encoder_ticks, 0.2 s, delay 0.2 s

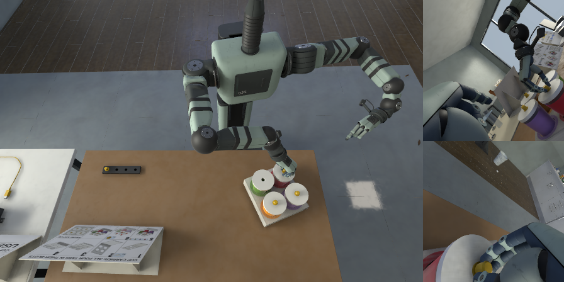R joints 93 7 76 107 52 30 -44, 416 103 164, 1 -1 -100, 69 72 0, 8, tips 12 27 105, 18 49 106, 4 47 105, -11 43 103. L joints 117 109 59 102 44 -58 -136, 356 376 257, 29 -55 -78, -37 69 -63, 61, tips 13 11 103, 13 -89 104, 6 -36 62, -8 -34 56. Torso joints 799. Base. Camera 734 -228 1106, -48 4 -87, 17 98 -5
3107,2133,2913,3265,2635,2390,1543,8,12,27,105,18,49,106,4,47,105,-11,43,103,3380,3291,2721,3204,2545,1394,504,61,13,11,103,13,-89,104,6,-36,62,-8,-34,56,799,0,0,2048

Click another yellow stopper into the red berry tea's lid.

3096,2130,2901,3253,2618,2394,1527,0,15,44,98,17,39,102,3,44,103,-11,43,103,3381,3287,2717,3199,2542,1392,505,60,14,10,103,13,-89,104,6,-36,62,-8,-34,56,799,0,0,2048
